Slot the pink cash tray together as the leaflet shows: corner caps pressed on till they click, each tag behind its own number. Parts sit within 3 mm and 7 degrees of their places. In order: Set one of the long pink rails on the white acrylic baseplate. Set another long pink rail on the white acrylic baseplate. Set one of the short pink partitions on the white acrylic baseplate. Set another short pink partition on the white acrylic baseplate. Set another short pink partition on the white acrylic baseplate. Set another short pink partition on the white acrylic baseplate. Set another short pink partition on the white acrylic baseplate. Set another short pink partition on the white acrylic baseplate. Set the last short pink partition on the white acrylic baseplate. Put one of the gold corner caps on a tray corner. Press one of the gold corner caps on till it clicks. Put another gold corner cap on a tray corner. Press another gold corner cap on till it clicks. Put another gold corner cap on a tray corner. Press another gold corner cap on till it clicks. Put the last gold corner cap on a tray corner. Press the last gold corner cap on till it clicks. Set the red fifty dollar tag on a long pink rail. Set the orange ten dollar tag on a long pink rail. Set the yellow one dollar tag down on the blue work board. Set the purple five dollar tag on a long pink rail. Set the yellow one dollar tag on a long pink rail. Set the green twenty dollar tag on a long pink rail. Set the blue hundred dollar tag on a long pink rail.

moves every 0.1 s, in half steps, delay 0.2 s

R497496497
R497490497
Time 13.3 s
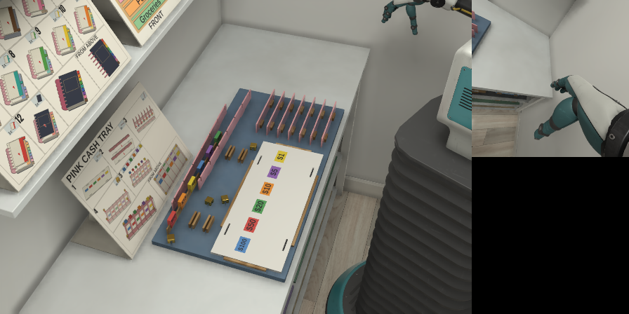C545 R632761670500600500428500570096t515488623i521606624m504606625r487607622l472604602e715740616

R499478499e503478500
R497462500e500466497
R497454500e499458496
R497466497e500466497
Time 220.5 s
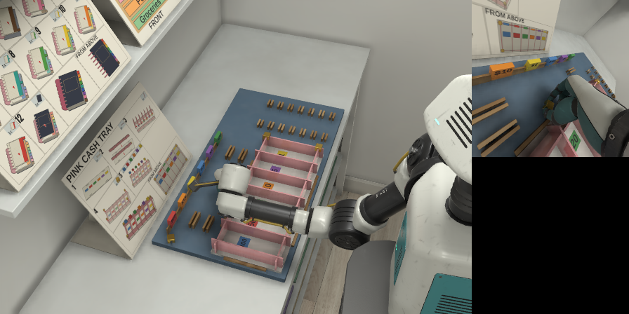C545 R484810521499600503481497598005t515532624i516562625m507544568r490540560l479540555e562765459

hold
R500496500m500500497l500501498
hold
Rm500501498r500501499l500501499
hold
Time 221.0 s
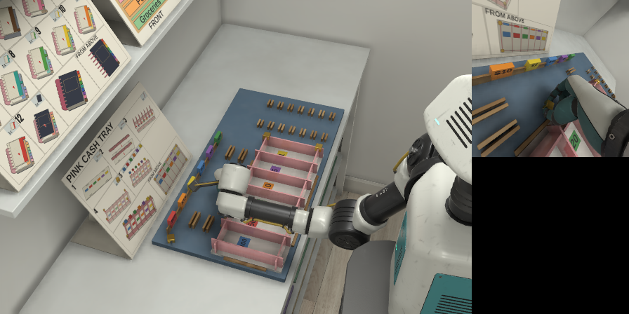C545 R484810521499600503481497598005t515532624i516562625m507544565r490541557l478541552e562765459

hold
R502476496r499502500
R502454493501498499500
R501438480501488499500
R499436465500478500500
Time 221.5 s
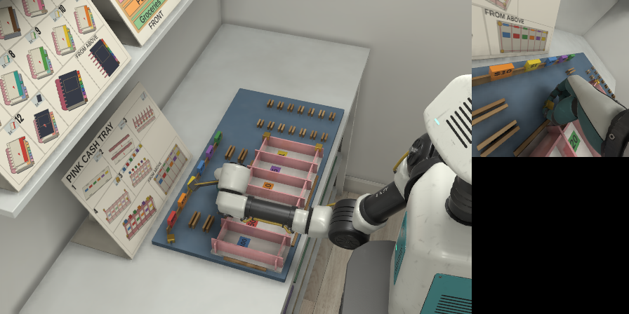C545 R484808521499600503481497598006t515532624i516562625m507545563r490542556l478542551e562765459

R498450455500470500500
R497472448500466500500
R497486445500466500500
R499494446499466499500
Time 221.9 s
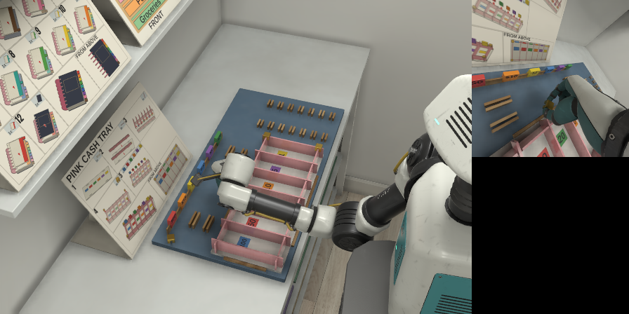C545 R484797515499600504467496594006t515532624i516562625m507545563r490543556l478542551e564767457

R497496448499464499500
R496498446499464501500
R496498446499464501500
R497498445500464500500
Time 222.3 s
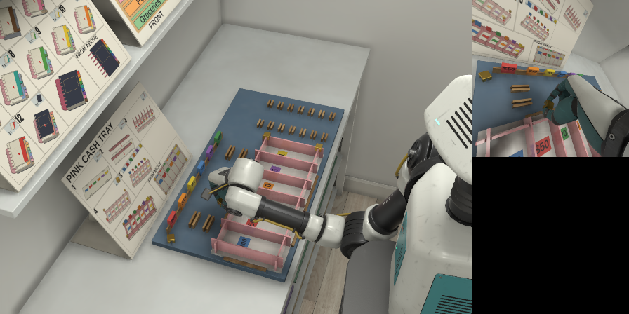C545 R483795505499600503447497584006t515532624i516562625m507545563r490543556l478542551e569769452

R499496446500466500500
R496496446500466500500
R496498446500464500500
R496498446499464501500
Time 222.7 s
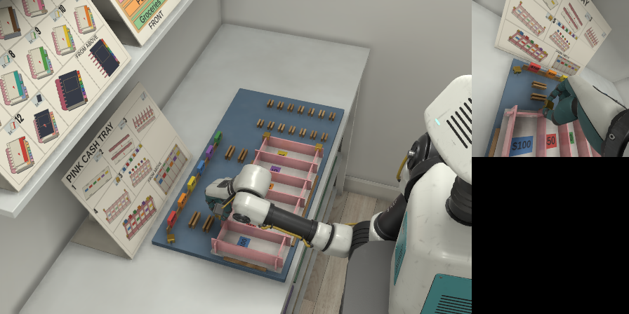C545 R482795494498600503426497567006t515532624i516562625m507545563r490543556l478542551e572771446

R497498450497466500500
R497500453499470499500
R498504463500476500500
R498504474500484500500
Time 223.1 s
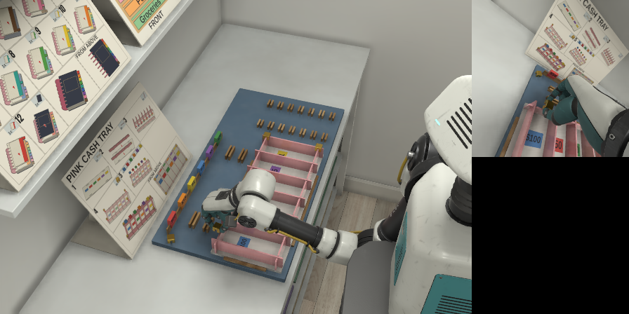C545 R481795483497600502411496546006t515532624i516562625m507545563r490543556l478542551e574772441

R500502486
R500498494499498501500
hold
R500496500500500500500
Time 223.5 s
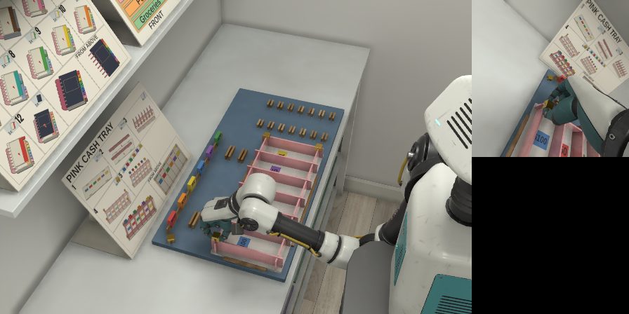C545 R481797476497600501405497531006t515532624i516562625m507545563r490543556l478542551e575772438

R500498497
hold
hold
hold
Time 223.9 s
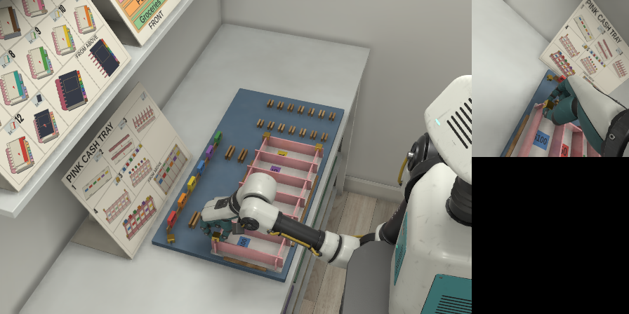C545 R481797476497600501405497531006t515532624i516562625m507545563r490543556l478542551e575772439

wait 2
R500498500
R500500500501502499500
R501502499
R500504497
R500506497
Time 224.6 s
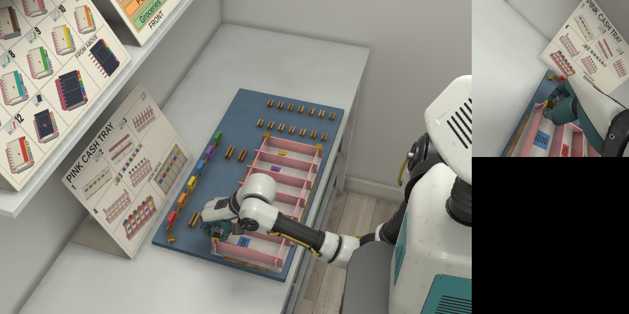C545 R481797476497600501405497532006t515532624i516562625m507545563r490543556l478542551e575772439

R500506497
R501506499
R501498499
hold
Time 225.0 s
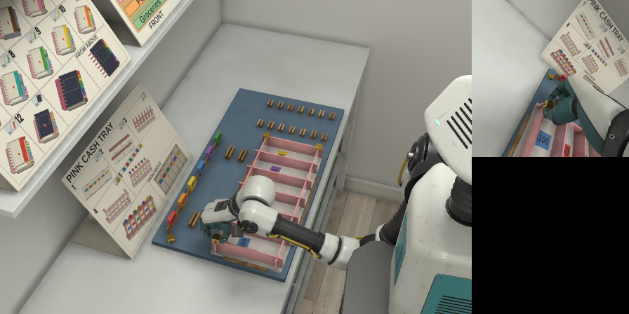C545 R481798476497600501405497532006t515532624i516562625m507545563r490543556l478542551e575772438

hold
hold
hold
hold
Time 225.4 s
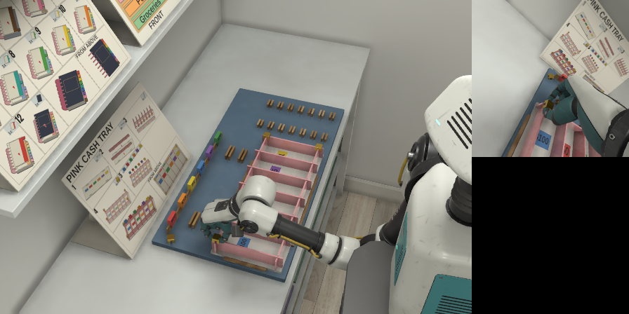C545 R481798476498600501405497532006t515533624i516562625m507545563r490543556l478542551e575772438

Rt501509498i501491498
Rt500503499i500497499
Rt500499500i500501500
Rt500497500i500503500
Rt500497500
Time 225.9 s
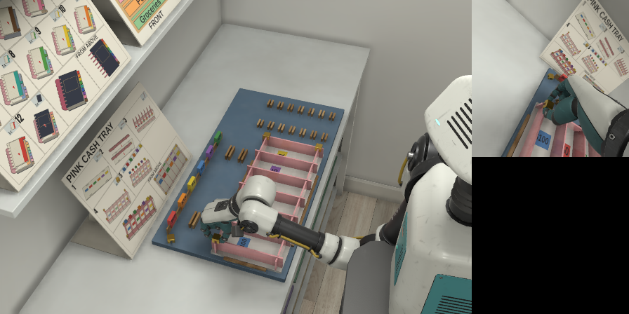C545 R481798476498600501405497532006t515533624i515563625m507545563r490543556l478542551e575772438

Rt500497500
Ri500499500
Rt500498500
R501494499
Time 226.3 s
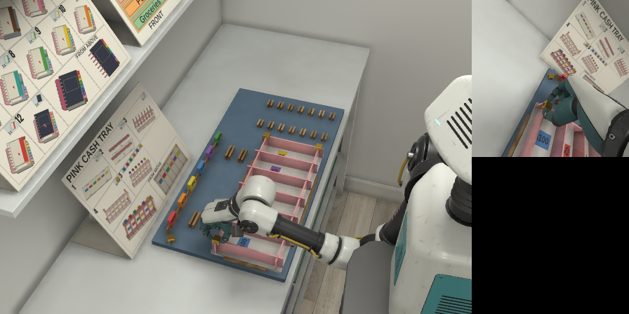C545 R481798476498600501405497532010t515531624i515566625m507545563r490543556l478542551e575772438

R506484497t500498501
R511474497t500498501i500501500m500500502r500499502l500499501
R520484495r500500503l500500503
R526500495t500499500i500501500m500499507r500498505l500499503
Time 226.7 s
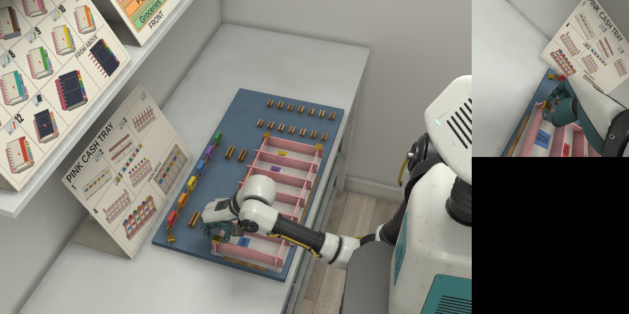C545 R481797476498600501405497532011t515528624i515565625m507545563r490543556l478542551e575772438

R518510496i500501500m500499504r500500504l501497504
R506512497m500498505r500497504l501498504
R502518496m500499504r500498503l501499503
R502522496r500499503
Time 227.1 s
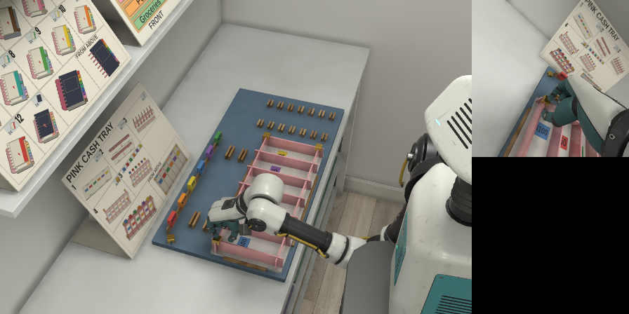C545 R485796475497600502405497532013t515527625i515567625m507544568r490542561l478540555e579773438

R503522497l500500502
R503522497499500496500m499501501
Rm499501501
Ri499502501m500501501
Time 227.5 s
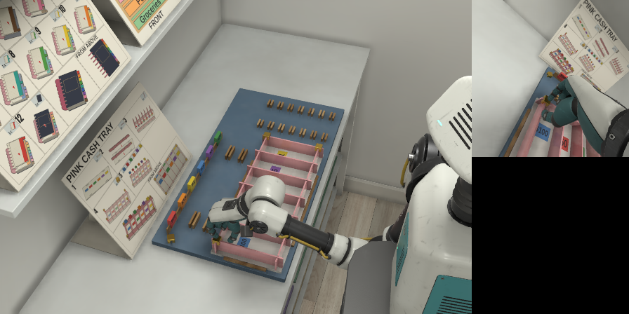C545 R485797475495600502405495532012t515527624i515566625m507542572r490540565l479539558e580773438

R504520496
R504512496
R503504497
R501494499i500502501
R497484500t500498500i500503501
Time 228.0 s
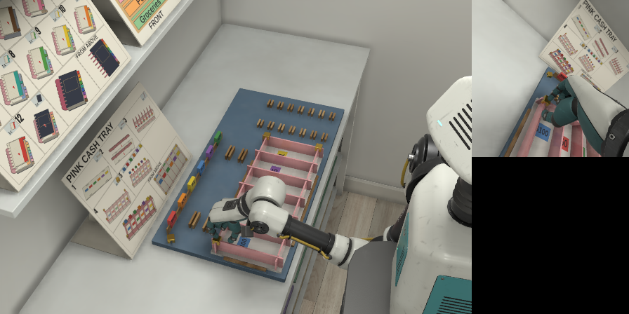C545 R485797475495600502405494532013t515527624i515567625m507543573r490540565l478539559e580773438

R479480504500492497500
R456484509500484500500t500498500i500500499m500500501
R430490517500476500500i500499499
R410494525500468500500r500500501
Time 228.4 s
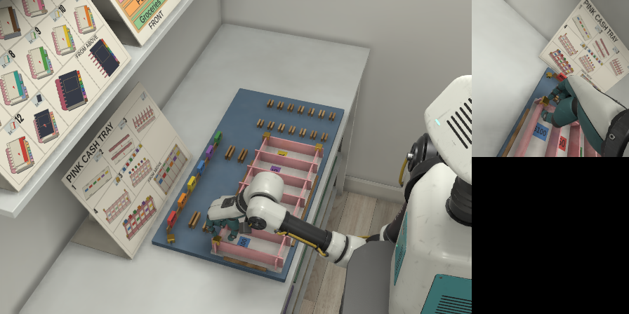C545 R485795476497600502405497531016t515526624i515570626m507543573r490540565l478539559e577773439

R399498527500464500500
R399504527501462501500
R406518526500464503500
R419532522500470503500
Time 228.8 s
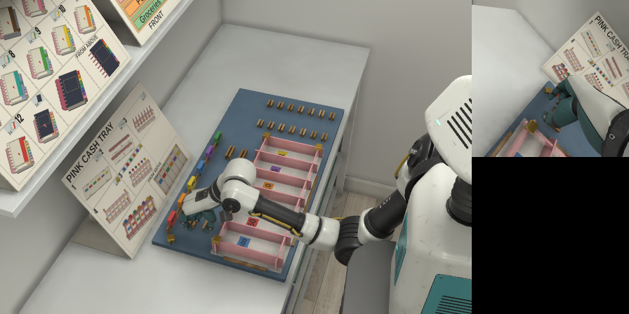C545 R466794481497600501400497508017t515525624i515569625m507543574r490540566l478539559e562767450

R449540513500480503500
R479536504
R496522498501498501500
hold
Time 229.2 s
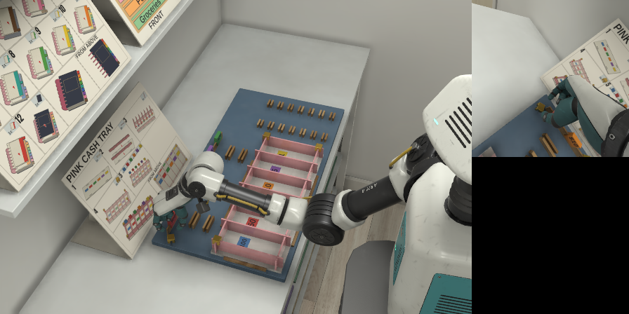C545 R449801486497600500401497487017t515524624i515569625m507543574r490540566l478539559e546757457

hold
hold
hold
R501498499
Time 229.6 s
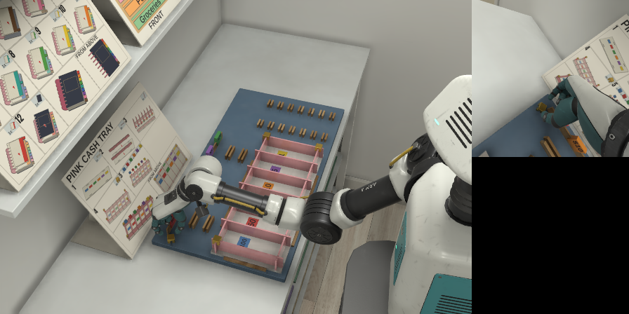C545 R448804486497600500401497486017t515524624i515569625m507543574r490540566l478539559e545757457

R503504497500498500500
R503514497500494500500
R504522499499492501500
R503522500499490501500
R504516499
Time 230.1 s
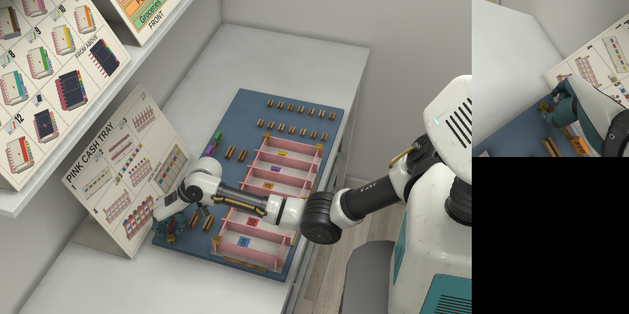C545 R449805486497600500401497485017t515524624i515569625m507543574r490540566l478539559e545756457

hold
hold
hold
Rt500505500i500496500
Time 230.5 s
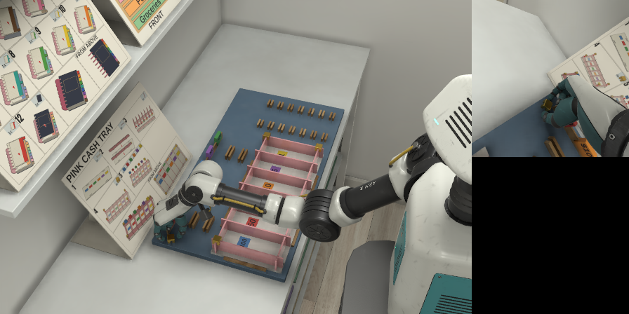C545 R449810486496600499402496479017t515524624i515569625m507543574r490540566l478539559e545756458

hold
Rt500505500i500495500
Rt500505500i500495500
Rt500504500i500495500
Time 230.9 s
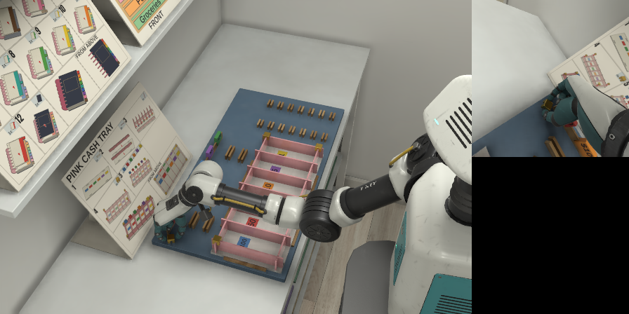C545 R449810486496600499402496479011t515529624i515566625m507543574r490540566l478539559e545756458

Rt500500499i500499500
Rt501505498i501495498r500500499
Rt501510497i502490497m500500497r500500497l501501498
Rt501513496i502488496l501501497
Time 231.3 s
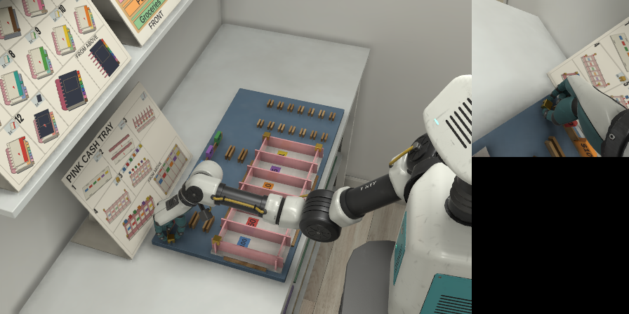C545 R449810486496600499402496480008t515531625i515563626m507543574r490540566l478539559e545756458

Rm500500497r500500497
Rt501512497m500500497r500500497l501500498
Rm500500497r500500497l501501498
Rm500500497r500500497l500500498
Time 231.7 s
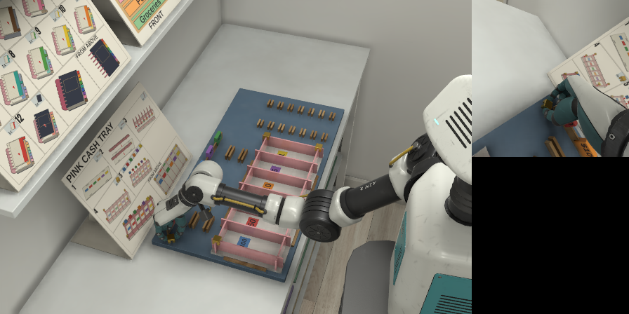C545 R449810486496600499402496480006t515532624i516562625m507544571r490540563l479540556e545756458

R501494499m500500497r500501497l500500498
R501474499500498500500
R507452496500496500500m500500497r500501497l500501498
R527434488500488500500
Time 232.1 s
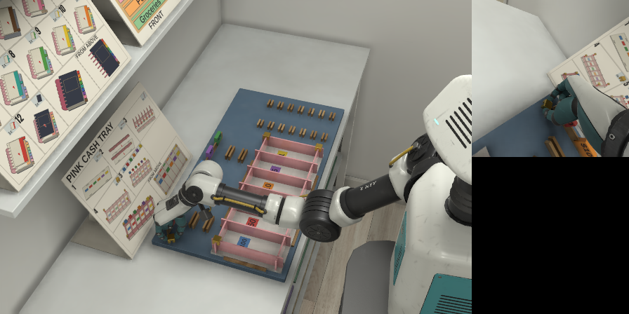C545 R449809486496600499402496479006t515532624i516562625m507544567r490541559l479540554e545756458

R554432479500480500500
R577446474500470500500m500501498r500501499l500501499
R593468470499464499500
R597484469499462499500
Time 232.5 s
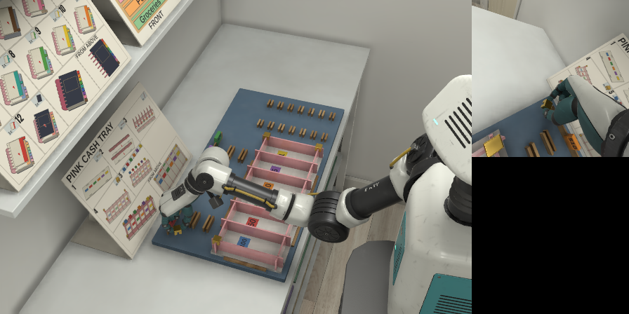C545 R454798484496600499404496472006t515532624i516562625m507544564r490541557l478541552e550759460

R597494466499462499500
R597498466499460499500
R597498466499460499500
R597498466499462499500
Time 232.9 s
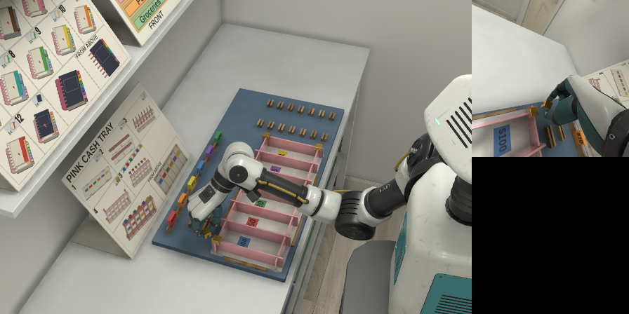C545 R477794477496600498417496445006t515532624i516562625m507545563r490542556l478542551e566765465

R596498467499462499500
R596498467499462499500
R596500467499462499500
R591502468499462499500
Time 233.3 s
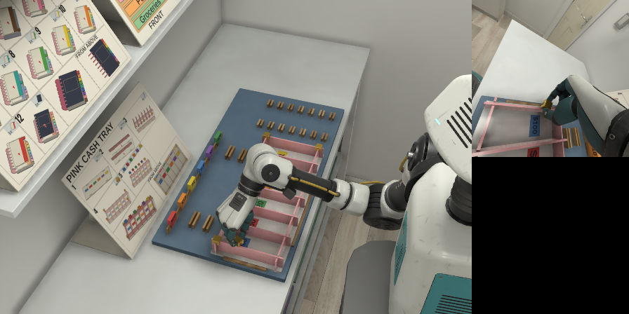C545 R497794470497600498436496424006t515532624i516562625m507545563r490542556l478542551e584765472

R584504470499464499500
R566508476497472497500
R543512484499482499500t502512497r500501499
R519508491
